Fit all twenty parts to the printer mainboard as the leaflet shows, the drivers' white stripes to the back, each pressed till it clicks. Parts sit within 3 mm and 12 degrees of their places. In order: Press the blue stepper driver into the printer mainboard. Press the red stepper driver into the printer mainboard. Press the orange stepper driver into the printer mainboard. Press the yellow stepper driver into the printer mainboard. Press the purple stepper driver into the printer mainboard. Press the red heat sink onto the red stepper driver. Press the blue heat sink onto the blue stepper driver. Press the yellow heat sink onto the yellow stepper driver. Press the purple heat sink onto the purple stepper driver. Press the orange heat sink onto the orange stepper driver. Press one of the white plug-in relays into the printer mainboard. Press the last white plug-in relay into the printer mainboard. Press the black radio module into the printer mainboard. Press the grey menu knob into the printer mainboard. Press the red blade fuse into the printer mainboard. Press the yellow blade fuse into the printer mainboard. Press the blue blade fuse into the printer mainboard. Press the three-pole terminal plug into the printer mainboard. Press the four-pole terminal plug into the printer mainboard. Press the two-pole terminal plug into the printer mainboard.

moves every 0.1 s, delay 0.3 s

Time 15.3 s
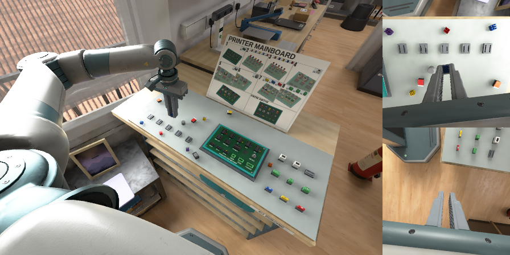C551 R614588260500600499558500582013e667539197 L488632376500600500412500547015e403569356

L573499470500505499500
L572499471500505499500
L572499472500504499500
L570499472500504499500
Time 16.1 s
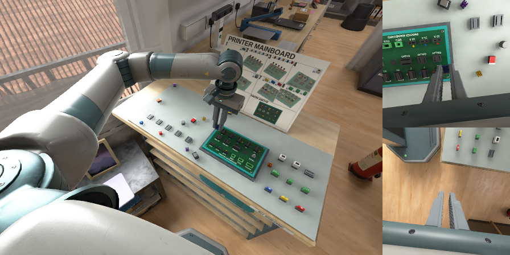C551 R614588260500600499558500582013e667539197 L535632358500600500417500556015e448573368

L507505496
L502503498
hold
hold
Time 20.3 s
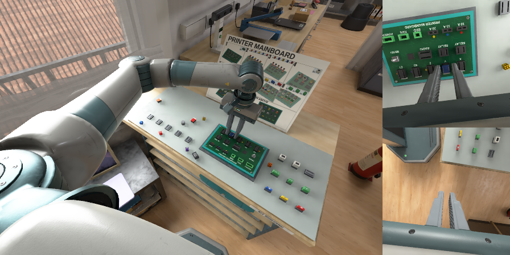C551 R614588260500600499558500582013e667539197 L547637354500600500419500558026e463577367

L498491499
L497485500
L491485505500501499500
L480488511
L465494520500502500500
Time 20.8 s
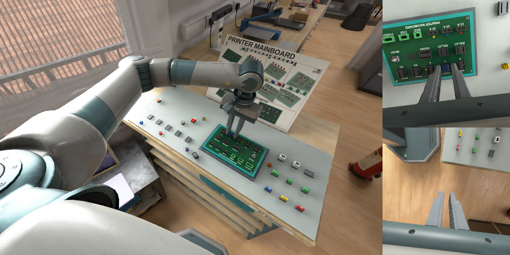C551 R614588260500600499558500582013e667539197 L546636354500600500419500558023e463576367

L450497528500503500500
L440499533500504500500
L435499536500504500500
L435500536500504500500
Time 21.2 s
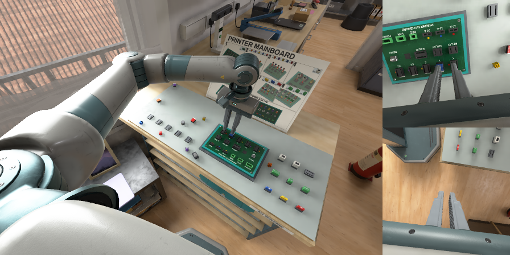C551 R614588260500600500558500582013e666539197 L541633357500600500419500559023e457574368

L438501535500504500500
L448505529
L462510522500503501500
L477512513
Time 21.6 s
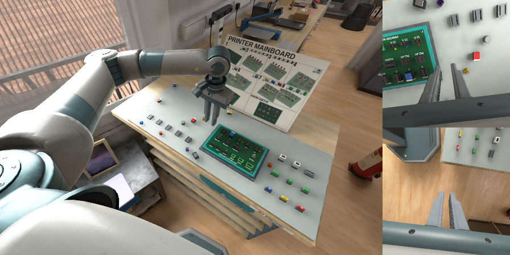C551 R614588260500600500557500582013e667539197 L523632368501600500422500563023e438572367

L488510506
L495507502
hold
hold
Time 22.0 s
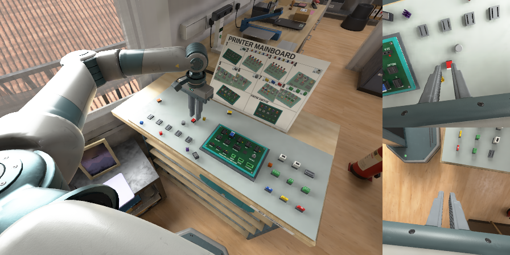C551 R614588260500600500558500582013e667539197 L509635376500600500424500565023e425571364

hold
hold
hold
hold
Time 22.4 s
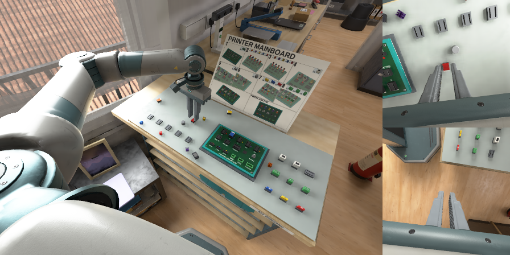C551 R614588260500600499558500582013e667539197 L508637377500600500424500565023e424572364

L500499499
hold
L500499499
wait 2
L500503499
L500507500
L499512500
L499513500
L499510500
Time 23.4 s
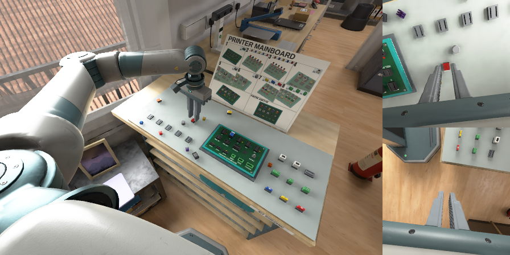C551 R614588260500600499558500582013e667539197 L508637377500600500424500565023e424572364

L499505500500500499477
hold
hold
hold
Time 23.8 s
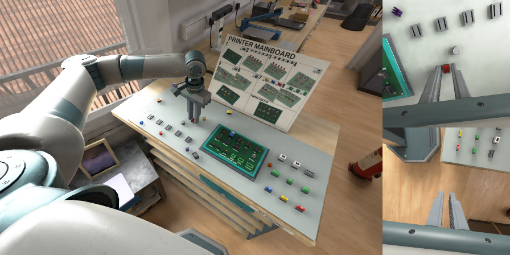C551 R614588260500600499558500582013e667539197 L508641377500600500424500565023e424574364

L500499499
L500495499
L501489498
L508478495501499500500
L518471489
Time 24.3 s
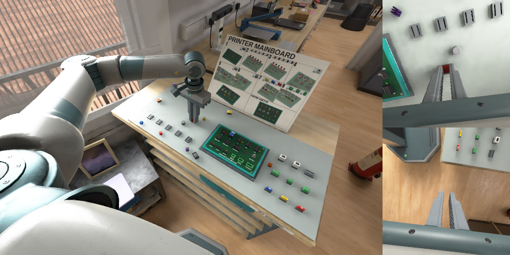C551 R614588260500600499558500582013e667539197 L508642377500600500424500565015e424574364

L536470479500497500500
L552476469500496501500
L564485462500495501500
L566493461500495500500
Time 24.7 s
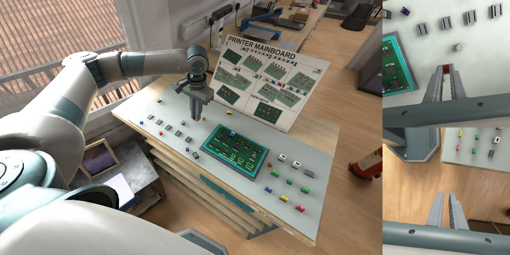C551 R614588260500600499558500582013e667539197 L511635375501600501424500565015e426572365

L556502466500495499500
L541507475
L523510485500498499500
L510509492
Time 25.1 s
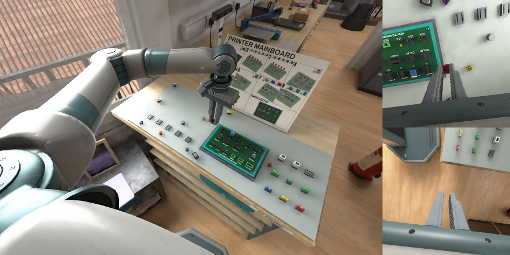C551 R614588260500600499558500582013e667539197 L531631364499600500420499561015e444572368

L503506497
hold
hold
hold
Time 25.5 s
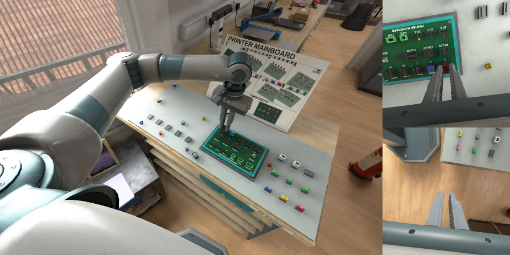C551 R614588260500600499558500582013e667539197 L539634359500600500419500559015e455574368

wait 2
L498502499
L498504499500499500500
L498506500
L498506500
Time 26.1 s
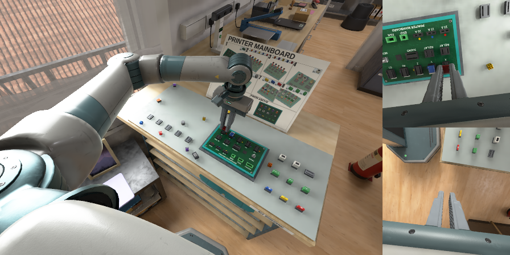C551 R614588260500600499558500582013e667539197 L539634359500600500419500559015e455575368

L499506500
L499506499
L499507499
L499509499
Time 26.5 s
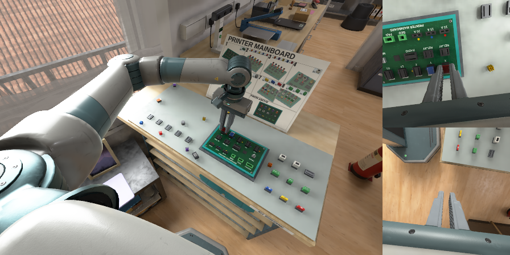C551 R614588260500600499558500582013e667539197 L539636359500600500418500558015e455576368

hold
hold
L498505499
L498502499
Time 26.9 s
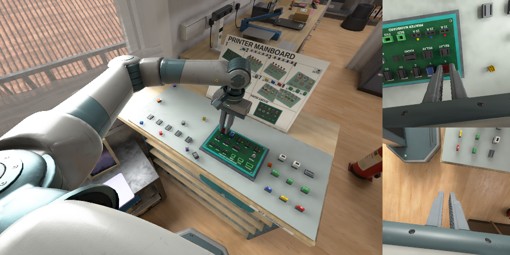C551 R614588260500600500558500582013e667539197 L539637359500600500418500558015e455576368

L498501499
hold
hold
L499499499
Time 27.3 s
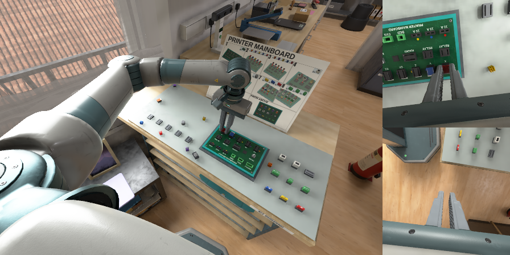C551 R614588260500600499558500582013e667539197 L539637359500600500418500558015e455576368

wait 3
L499499499500500500514
L499499499500500500508
hold
hold
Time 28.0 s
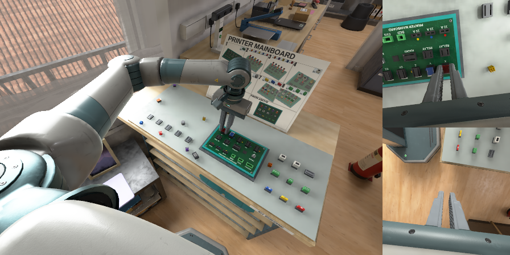C551 R614588260500600499558500582013e667539197 L539637359500600500418500558015e455576368

hold
L498497500
L498494500
L497487501
L496482502500499499500
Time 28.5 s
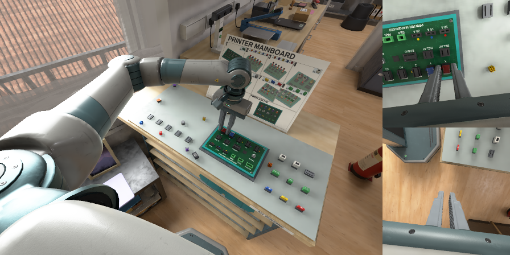C551 R614588260500600499558500582013e667539197 L539637359500600500418500558023e455576368

L486483509500494499500
L473488517500488500505
L456495528500480500500
L444498536500475500500
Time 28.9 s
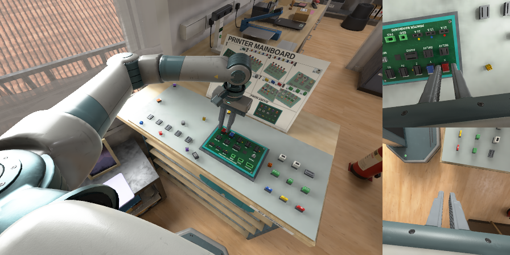C551 R614588260500600499558500582013e667539197 L539633359500600500418500557023e455575368

L436499542500471500500
L432499544500469500500
L431499545500468500500
L431499545500468500500
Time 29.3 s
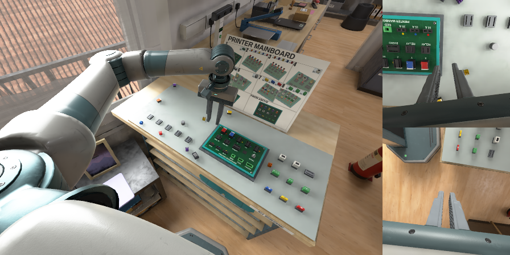C551 R614588260500600499558500582013e667539197 L525632368500600500408500539028e443573368

L431499546500469500500
L431499545500469501500
L431499546500469501500
L432500545500468501500
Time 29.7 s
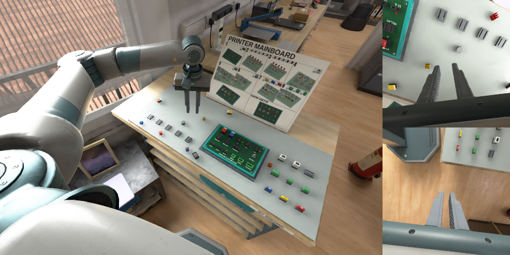C551 R614588260500600500558500582013e667539197 L504631383501600500400501504028e423571364

L433500544501469500500
L436502542501470500500
L447507534501476500500
L461513525501482501500
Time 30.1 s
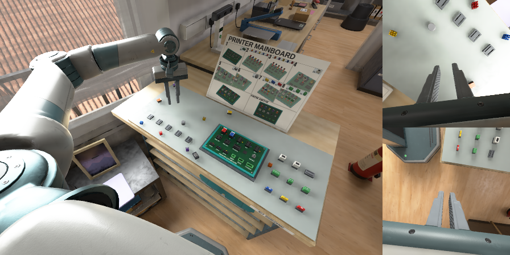C551 R614588260500600500558500582013e667539197 L482632398500600499405500470028e409569359

L477514514
L489511507501495501500
L496506502
hold
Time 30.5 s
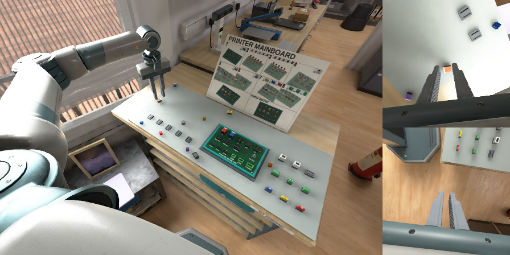C551 R614588260500600499558500582013e667539197 L466634408500600500416500446028e401569355

hold
hold
L500501499
L501502500
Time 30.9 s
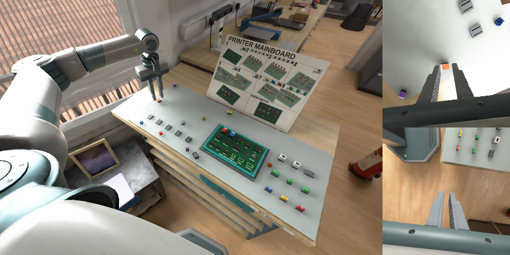C551 R614588260500600499558500582013e667539197 L464637410499600500417500444028e400570354

L502505500
L502507501
L501510500
L500511500
L500509499
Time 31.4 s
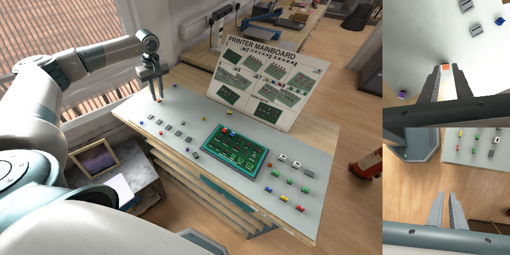C551 R614588260500600499558500582013e667539197 L465638410499600500417500444028e400570354

L500505499500501499472
hold
L499500499
L499500499500500500500
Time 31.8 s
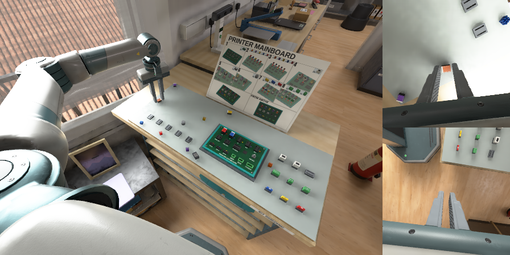C551 R614588260500600499558500582013e667539197 L465641410499600500417500444028e401571354

L499499499
L500495499
L501489498
L507479494500499500500
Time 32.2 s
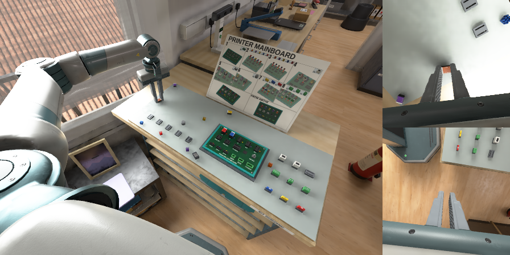C551 R614588260500600499558500582013e667539197 L465642410500600500417500444020e401572354

L515471488500498500500
L532466478500497500500
L547468467500496500500e521491513
L558477459500495500500
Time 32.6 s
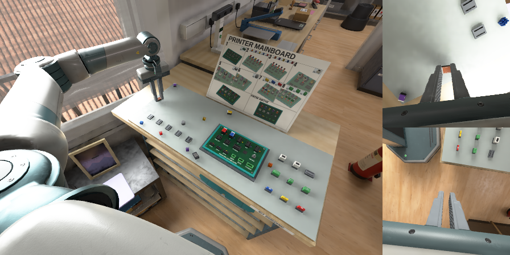C551 R614588260500600499558500582013e667539197 L466638409500600500417500444020e401571354

L564486454500494500500
L566494451499493500500
L567498451499493500500
L567499451499493500500
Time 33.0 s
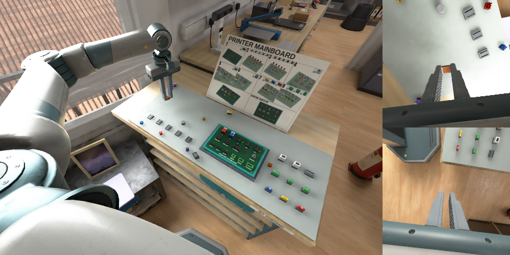C551 R614588260500600499558500582013e667539197 L481629400500600501420500440020e405568357

L567499451499494500500
L568499451500494499500
L568499451500494499500
L567499451500494499500
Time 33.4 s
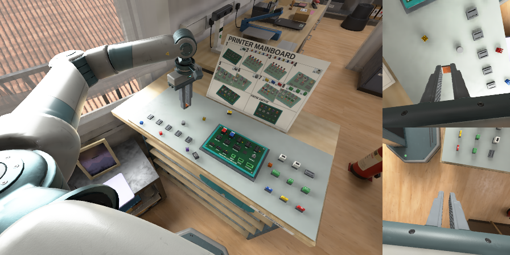C551 R614588260500600499558500582013e667539197 L502628384499600500425500434020e419571363

L567499451500493499500e569505507
L567499451500493500500e570494506
L567499451500493500500e571490503
L567499451500494499500
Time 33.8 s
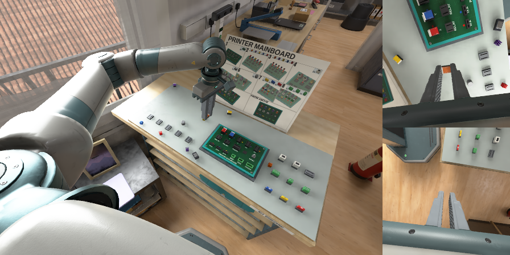C551 R614588260500600499558500582013e667539197 L524628369499600500430500429020e438574367

L567499451500494499500
L565501452500494499500
L561503456500494499500
L549509464500495499500
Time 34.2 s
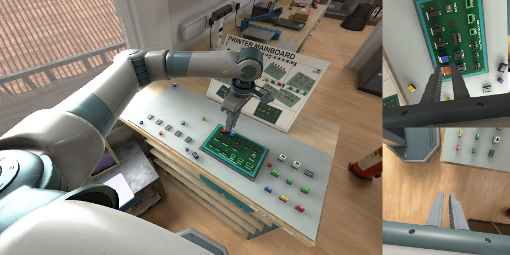C551 R614588260500600499558500582013e667539197 L546629354499600500435500424020e461572368

L535514474
L519515485500498499500
L508512493
hold
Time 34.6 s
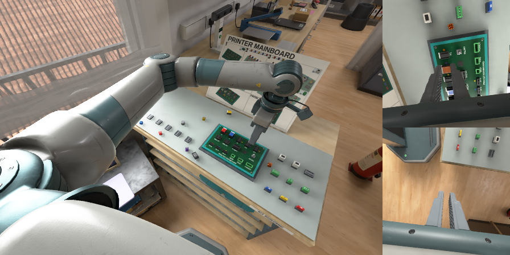C551 R614588260500600499558500582013e666539197 L563630342499600500440500420020e483573364

L499503498
hold
L499500499
hold
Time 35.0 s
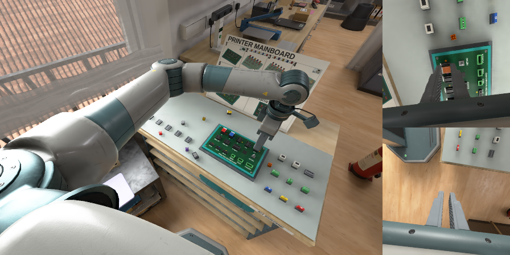C551 R613588260500600499558500582013e667539197 L568634338499600500441500419020e488576362

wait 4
L498499500
hold
hold
L498500500
L498502500
L498504500
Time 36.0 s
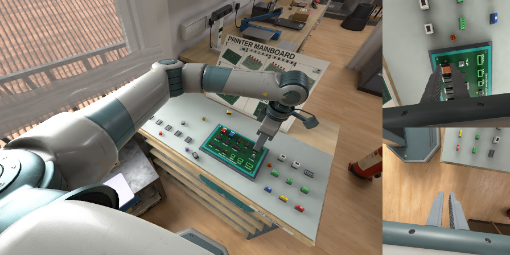C551 R614588260500600499558500582013e667539197 L568635338500600500441500419020e488576362

L498505500
L498506500
L498506500
L499508499
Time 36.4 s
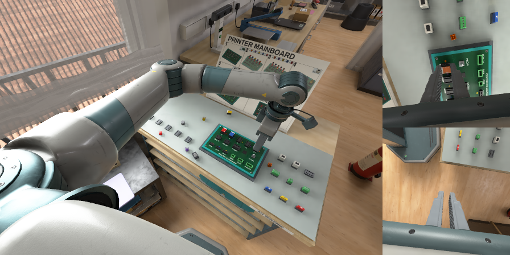C551 R614588260500600499558500582013e667539197 L568635338500600500441500419020e487577362

L499509500
hold
hold
L498503500
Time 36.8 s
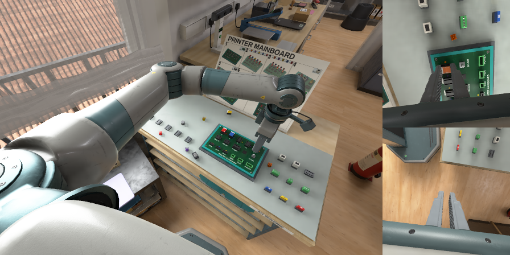C551 R614588260500600500558500582013e667539197 L568638338500600500441500419020e487578362

L498500500
hold
hold
hold
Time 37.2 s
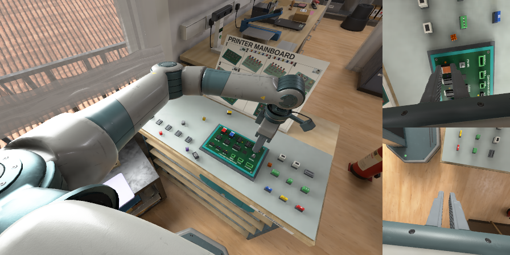C551 R614588260500600500558500582013e667539198 L568638338500600500441500419020e487578362

L499499499
hold
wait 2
L498499499500500500515
L498499499500500500508
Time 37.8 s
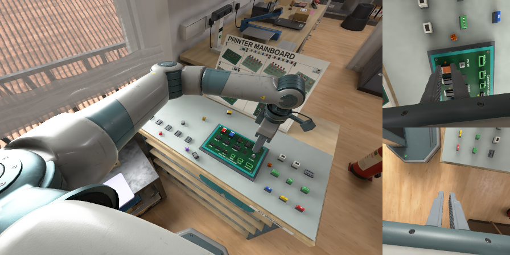C551 R614588260500600499558500582013e667539197 L568637338500600500441500419020e487578362

hold
L499499500
hold
L499496500
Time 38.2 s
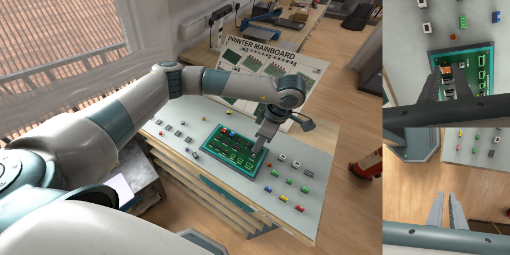C551 R614588260500600499558500582013e667539197 L568637338500600500441500419028e487578362

L499492500
L498486502500499500500
L497482505
L492484517500496500500
L486490532500492500495
L479495551500488500500
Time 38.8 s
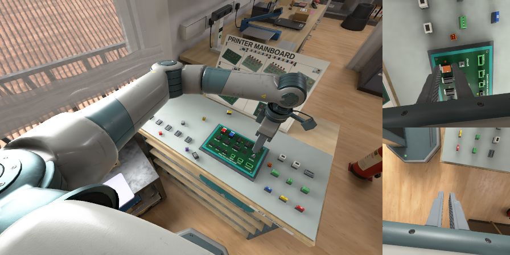C551 R614588260500600499558500582013e667539197 L568636338499600500441500419028e487577362

L475498566500485500500
L472499575500483499500
L471499578500482499500
L470500577501482500500
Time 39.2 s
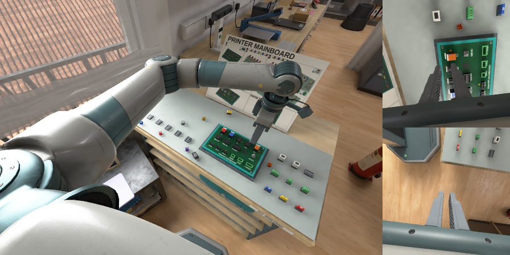C551 R614588260500600500558500582013e666539197 L565632347499600500447500415023e482574364

L471501574501483500500
L476505562501486500500
L481511547501489500500
L488513528
